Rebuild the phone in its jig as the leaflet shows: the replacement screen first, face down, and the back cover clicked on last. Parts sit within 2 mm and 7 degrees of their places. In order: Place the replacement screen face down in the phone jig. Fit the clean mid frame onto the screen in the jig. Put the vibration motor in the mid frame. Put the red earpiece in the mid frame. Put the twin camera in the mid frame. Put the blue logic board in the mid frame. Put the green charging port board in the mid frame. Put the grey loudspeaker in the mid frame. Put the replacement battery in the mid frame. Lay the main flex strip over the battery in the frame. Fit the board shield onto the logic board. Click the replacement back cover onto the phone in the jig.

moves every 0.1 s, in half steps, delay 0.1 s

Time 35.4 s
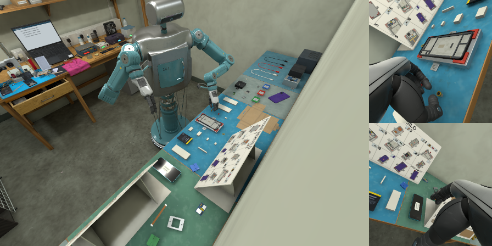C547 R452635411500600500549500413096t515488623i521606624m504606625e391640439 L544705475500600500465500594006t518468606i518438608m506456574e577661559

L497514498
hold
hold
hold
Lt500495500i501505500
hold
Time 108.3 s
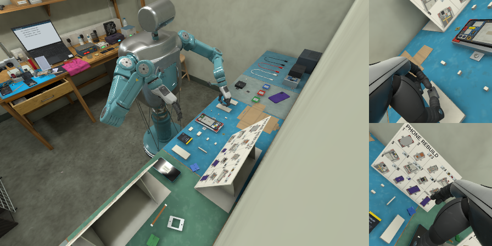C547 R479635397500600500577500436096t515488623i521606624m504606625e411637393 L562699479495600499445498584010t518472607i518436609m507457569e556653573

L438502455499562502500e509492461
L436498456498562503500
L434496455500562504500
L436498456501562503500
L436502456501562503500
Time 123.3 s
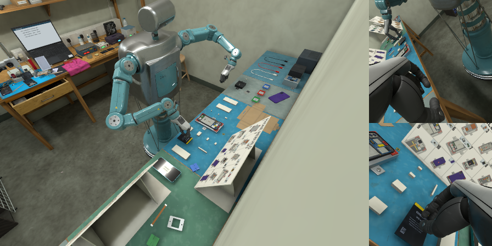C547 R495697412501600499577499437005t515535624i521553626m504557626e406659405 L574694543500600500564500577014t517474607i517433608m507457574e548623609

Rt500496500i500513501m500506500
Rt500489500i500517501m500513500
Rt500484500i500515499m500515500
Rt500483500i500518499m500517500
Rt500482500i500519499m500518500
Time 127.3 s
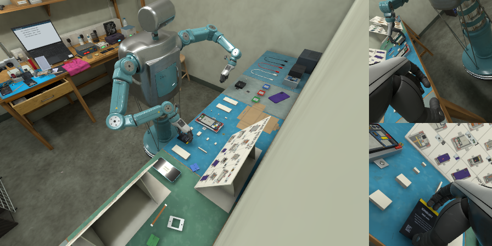C547 R495703412501600499578498437062t515508624i521583625m504586625e405661406 L574694543500600500564500577014t517474607i517433608m507457574e548623609

hold
R500502500
R500504500
R500504500
R500506500
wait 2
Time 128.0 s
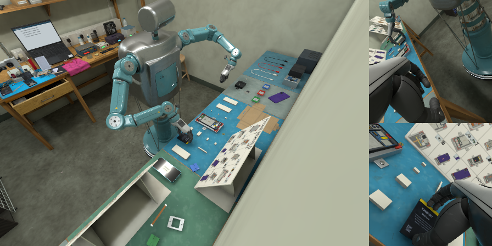C547 R495704412501600499578498437062t514508624i521583625m504586625e405661406 L574694543500600500564500577014t517474607i517433608m507457574e548623609

hold
R500502500
R500500500
R500498500
R500496500
R500494500
R500492500
hold
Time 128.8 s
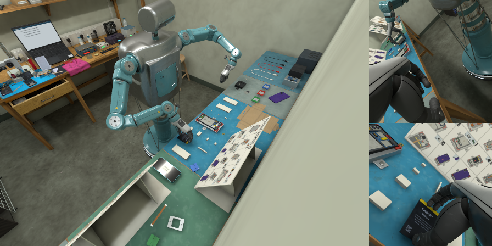C547 R495703412501600499578498437061t514508624i521583625m504586625e405661406 L574694543500600500564500577014t517474607i517433608m507457574e548623609

hold
hold
R501488503
R504474505
R521470519
R540474535
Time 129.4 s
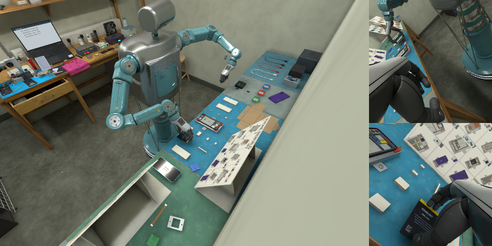C547 R495700413501600499578498437061t514508624i521583625m504586625e406661406 L574694543500600500564500577014t517474607i517433608m507457574e548623609

R556480546500502500500
R562488552
R566494554e584518526
R563498555500502500500e581514528
R564498553e579512534
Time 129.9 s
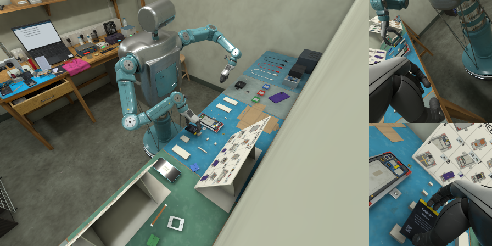C547 R509695425501600499577498437061t514508624i521583625m504586625e425666411 L574694543500600500564500577014t517474607i517433608m507457574e548623609

R563500555e577510538
R563500555e572504539
R562502552e566502541
R555506548500502500500e558500540
R544510539e544500535
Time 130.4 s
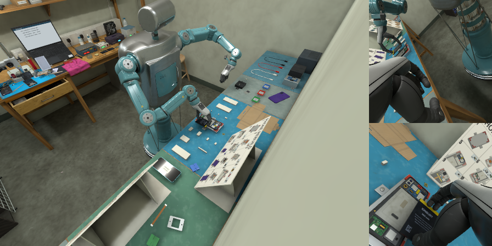C547 R526695439501600499577498436061t514508624i521583625m504586625e445668421 L574694543500600500564500577014t517474607i517433608m507457574e548623609

R529514526e524502523
R515518513
R506512506
R501504503
hold
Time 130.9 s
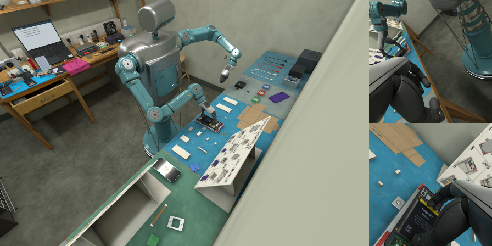C547 R533699446501600499576499435061t514508624i521583625m504586625e452669427 L574694543500600500564500577014t517474607i517433608m507457574e548623608

hold
R503506499
R504510500
hold
hold
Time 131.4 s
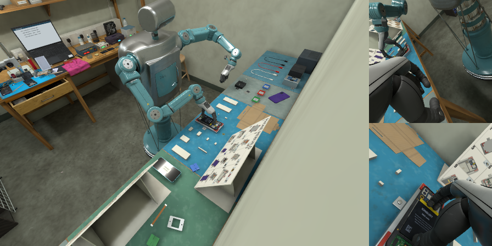C547 R534700446501600499576499435061t514508624i521583625m504586625e452669427 L574694543500600500564500577014t517474607i517433608m507457574e548623609

hold
R500502500
R500506500
hold
hold
hold
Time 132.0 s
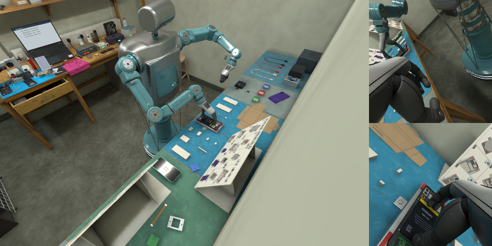C547 R534701446501600499576498435061t514508624i521583625m504586625e452669427 L574694543500600500564500577014t517474607i517433608m507457574e548623609

hold
hold
hold
R499502497
hold
R500500500
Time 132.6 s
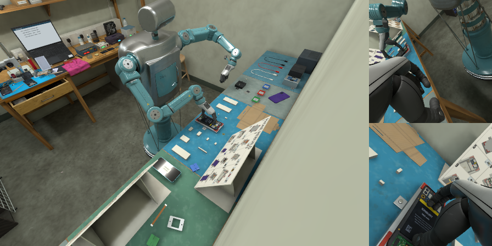C547 R534701446501600499576499435062t515508624i521583625m504586625e452669427 L574694543500600500564500577014t517474607i517433608m507457574e548623609

R500500500
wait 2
Rt501503500
Rt501501500i500501500m499500500
Rt500499500i500503500m500501500
Rt500498500i500504500
Rt500497500m500501500
Rt500498500i500502500
R500492500t500495500i500505500m500504500
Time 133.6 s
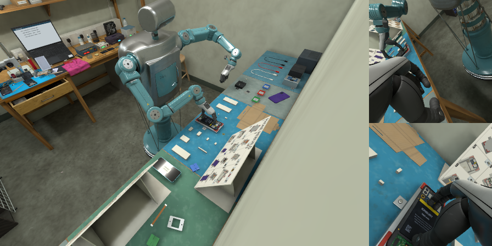C547 R534701446501600499576499435065t515507624i521587625m504587625e452669427 L574694543500600500564500577014t517474607i517433608m507457574e548623609

R497478501m500504500
R490466501
R481462501502500501500
R481470501m500501500
R489486498
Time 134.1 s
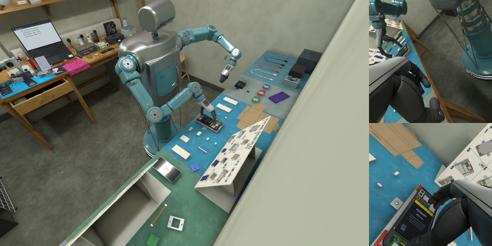C547 R532695446501600499576499435074t515502624i521591625m504591625e452668426 L574694543500600500564500577014t517474607i517433608m507457574e548623609

hold
hold
hold
R491486492
R478472483
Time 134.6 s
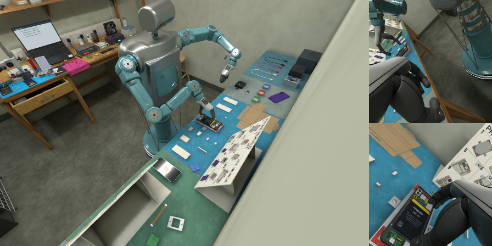C547 R530693446500600500576499435075t515502624i521591625m504592625e451668426 L574694543500600500564500577014t517474607i517433608m507457574e548623609

R461456471e479486465
R447446460
R439446451
R432452447
R426466444501498503500
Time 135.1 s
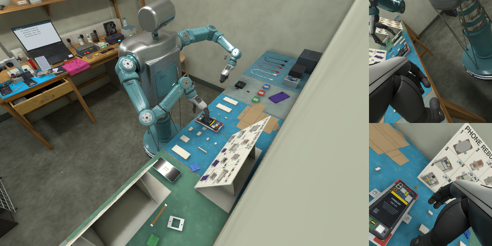C547 R517680435501600500576499435075t515502624i521591625m504592625e445665417 L574694543500600500564500577014t517474607i517433608m507457574e548623609

R422478439
R419488437
R417496436e394480464
R418500438e386472469
R418500438
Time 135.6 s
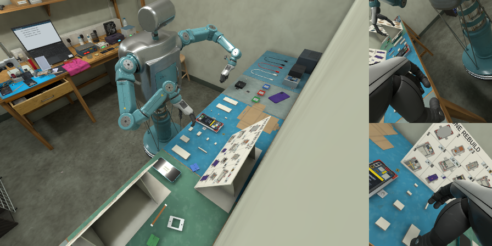C547 R496676419500600500577500436075t515502624i521591625m504592625e422662406 L574694543500600500564500577014t517474607i517433608m507457574e548623609

R416500437502500501500
R416500437
R419500439
R427500442
R444500454
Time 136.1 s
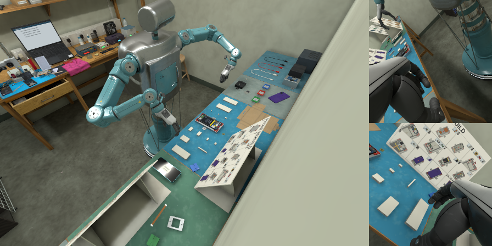C547 R474676402500600501577500436075t515502624i521591625m504592625e388647402 L574694543500600500564500577014t517474607i517433608m507457574e548623609

R461498468
R480498484
hold
hold
hold
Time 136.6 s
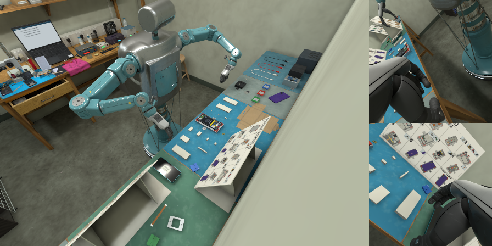C547 R467676396500600501577500436075t515502624i521591625m504592625e375630403 L574694543500600500564500577014t517474607i517433608m507457574e548623609

B501498498
B505493490
L499500497 B510486480
B516478469
B520471459
B524465450
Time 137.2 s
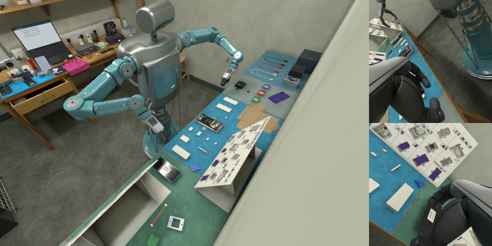C547 R459675388500600500573500432075t515502624i521591625m504592625e367631400 L575694528500600499568500573014t517474607i517433608m507457574e552623595

B527459443
B530454437
B532450431
B534447427
B535446424
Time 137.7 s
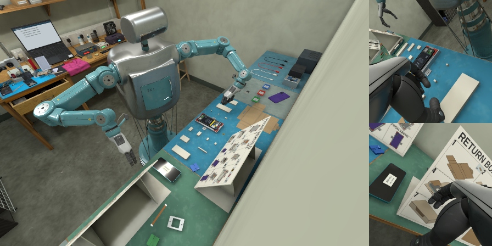C547 R423676359500600500555500417075t515502624i521591625m504592625e336631392 L567694469500600500583500555014t517474607i517433608m507457574e560623539

B535445423
B535445424
B534447426
B533449429
B531453434
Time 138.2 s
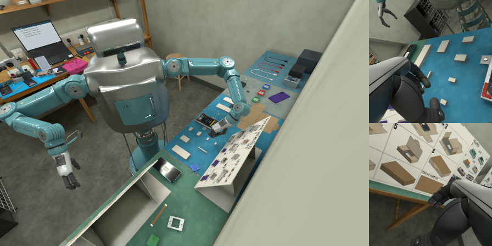C547 R368676335501600501529500404075t515502624i521591625m504592625e295631392 L538694398500600500596500528014t517474607i517433608m507457574e552623467

B528457440
B524463448
B521469456
B517476465
B512483475
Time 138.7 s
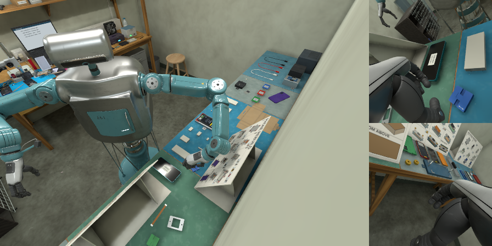C547 R323676329501600500507500400075t515502624i521591625m504592625e265631400 L503694352500600500600500506014t517474607i517433608m507457574e533623417

B507490485
hold
hold
B500500500
R500502500 L500498500
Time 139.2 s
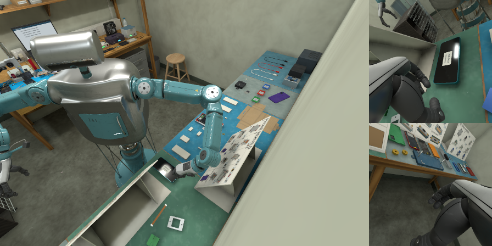C547 R313676329501600500502500400075t515502624i521591625m504592625e258631403 L494694343500600500600500501014t517474607i517433608m507457574e527623406

R498508499e500504500 Le502502501
R500514500e498508499 Le502506501
R500518500e497512498 Le503508502
R500524500e498512496 Le502508504
R499528497e498512496 Le502510504
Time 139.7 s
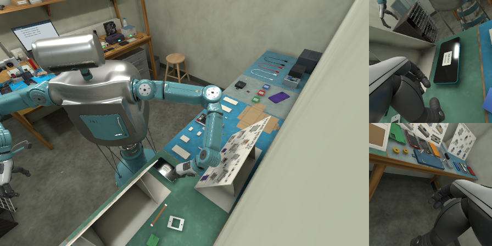C547 R313678329500600500501500400075t515502624i521591625m504592625e258633403 L494694343500600500600500501014t517474607i517433608m507457574e527624406

R500532500e496512495 Le502512504
R500538500e494510494 L500498500e502514504
R501540498e495502493 Le502516504
R500540500e494496490 Le502514504
R500540500e496482486 Le500516504
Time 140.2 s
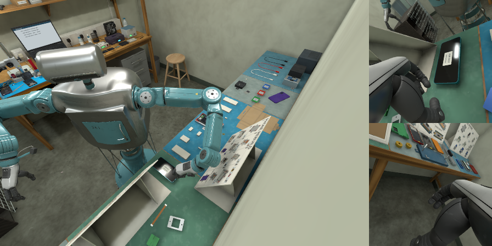C547 R313688329500600501501501400075t515502624i521591625m504592625e257635402 L494694343500600500600500501014t517474607i517433608m507457574e527627407

R501546498503500499500e498496483 Le500516504
R500554496504500500500e500526484 Le500516504
R500556496505500499500e500540484 L500500500e498518503
R500554496505500499500e499544486 Le498518503
R499550495504500500500e499542486 Le498516503
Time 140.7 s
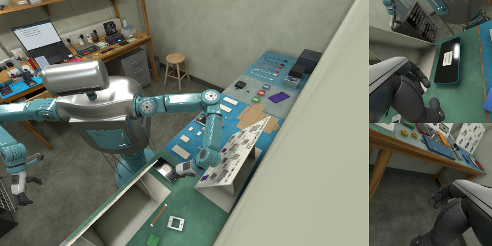C547 R313701328501600503501503400075t515502624i521591625m504592625e256639398 L494694343500600499600500501014t517474607i517433608m507457574e527632408

R500548496504500500500e500532484 L500502500e496516502
R500540496504500500500e500512479 Le496516502
R500532496e500510484 L500502500e497514501
R501526498503500499500e501516491 Le497510501
R500520500e500516496
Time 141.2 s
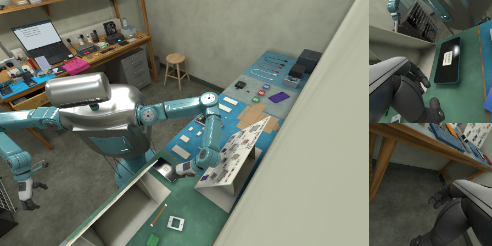C547 R313713327501600507501507400075t515502624i521591625m504592625e256645393 L494694343500600500600500501014t517474607i517433608m507457574e527636409

R500512500502500501500e501510498
hold
hold
L500502500
hold
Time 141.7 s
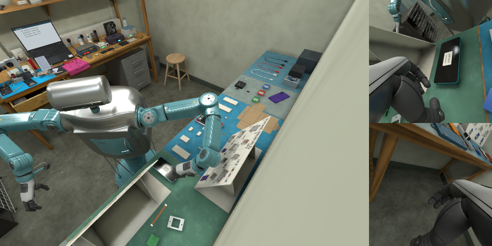C547 R313716327500600508501508400075t515502624i521591625m504592625e256648393 L494694343500600499600500501014t517474607i517433608m507457574e526637409

hold
L493504484t500498499
L482506467501502498500t500495498i501506498m500500499
L472508445502504497500t500499500i500503500m499500500
L465508429501506498500t501497499i501505498
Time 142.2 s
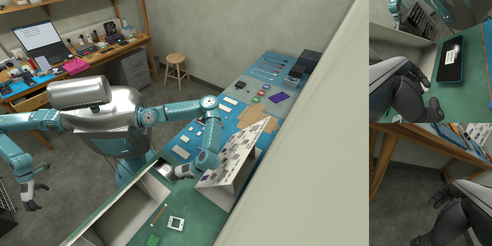C547 R313716327500600508501508400075t515502624i521591625m504592625e256648393 L492694340500600500600500500011t517472606i517434608m507457574e527641405

L461510424501510498500t501490496i502510495m500500497
L459510423499514497500t500501500i500501500m500499500
L459510423499518497500t500503501i499496502e461572396
L462510422498524499500m500500502e452548396
L462510422498532499500t500502501
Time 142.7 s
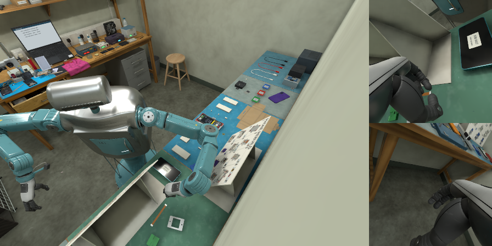C547 R313716327500600508501508400075t515502624i521591625m504592625e256648393 L482697320502600501599498489006t518469605i518439607m506456573e522664379

L461512424498536499500
L451516432500538500500e436502407
L441522443500536500500e439486421
L434524450498532499500e440484433
L434524455498528499500e436492440
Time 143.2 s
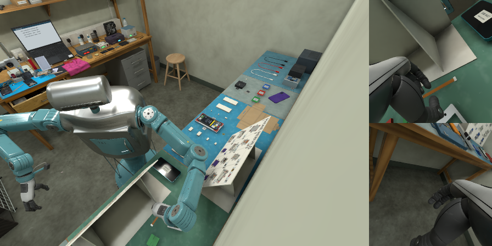C547 R313716327500600508501508400075t515502624i521591625m504592625e256649393 L470701301502600500591499458009t518470606i518436607m506457574e506668353

L446522466498520499500
L462518478498514499500
R500500500 L481510489
L493502496
hold
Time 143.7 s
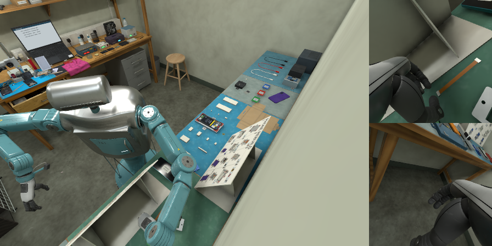C547 R313716327500600508501508400075t515502624i521591625m504592625e256649393 L458706293502600499582498443009t518470606i518436607m506457574e493667342

hold
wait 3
L502500501
hold
hold
hold
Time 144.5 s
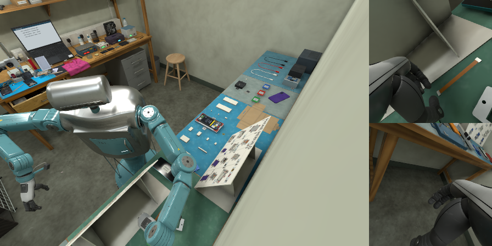C547 R313716327500600508501508400075t515502624i521591625m504592625e256648393 L458706293502600499583497444009t518470606i518436607m506457574e493667342

L496514507
L493526512
L494528510
L498520503499500502500
hold
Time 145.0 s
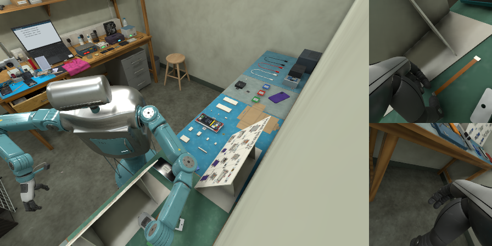C547 R313716327500600508501508400075t515502624i521591625m504592625e256648393 L457710294502600499583497444009t518470606i518436607m506457574e494670343

L500504500
L500502500
Lt500495500i501504500
hold
Li501504500
Li500505500
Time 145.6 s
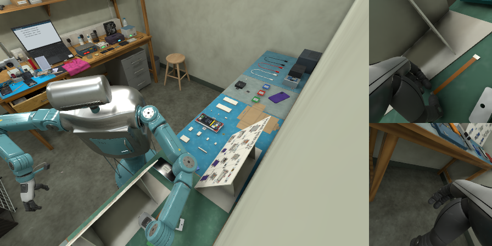C547 R313716327500600508501508400075t515502624i521591625m504592625e256648393 L457711294502600499583498444005t518467606i518438608m506457574e495671344

Lt500499500
Lt500499500i500505500
Lt500498500i501505500
Lt500497500i501505500
Lt500501499i500501499
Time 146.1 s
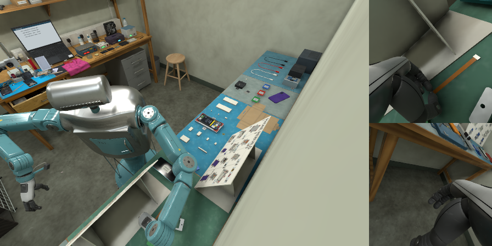C547 R313716327500600508501508400075t515502624i521591625m504592625e256649393 L457711294501600499583498444000t518465606i518443608m506457574e495671344

Lt500498498i500502498m500500498
Lt500497497i500503497m500500497
Lm500500497
Lt501495498m500500497
Li501504499m500500497
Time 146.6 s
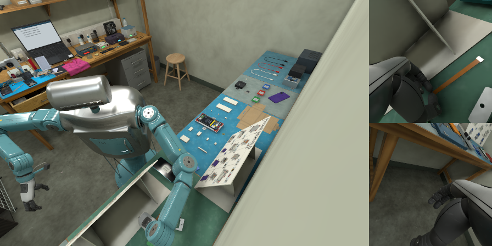C547 R313716327500600508501508400075t515502624i521591625m504592625e256648393 L457711294502600499583498444000t518465606i519444607m506457571e495671344

Lm500500497
hold
Lm500500497
L500498500
L500494500m500500497
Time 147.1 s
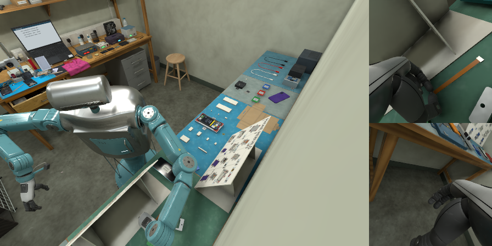C547 R313716327500600508501508400075t515502624i521591625m504592625e256648393 L457711294502600499583498444000t518465606i519444608m506457567e495670344

L500486500
L501478498
L501474494m500499498
L503472490e496478491
L503478490e498478492
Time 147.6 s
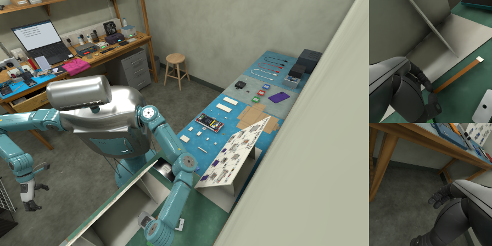C547 R313716327500600508501508400075t515502624i521591625m504592625e256648393 L457707294502600499583498444000t518465606i519444608m506456564e494669343

hold
L500498500
hold
hold
R499486495 L516498509500496500500
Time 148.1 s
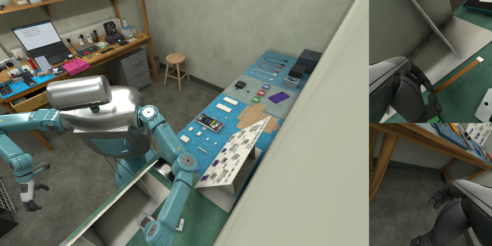C547 R313716327500600508501508400075t515502624i521591625m504592625e256648393 L457704293502600499583498444000t518465606i519444608m506456563e494666342

R498470487498500499500 L534494517500490500500
R500460484496500500500 L555488529500480500500
R498458483e501486498 L568484542500472500500
R499458481497500501500e502476492 L571482553502468501500
R499460481497500501500e501470494 L567482560502466501500
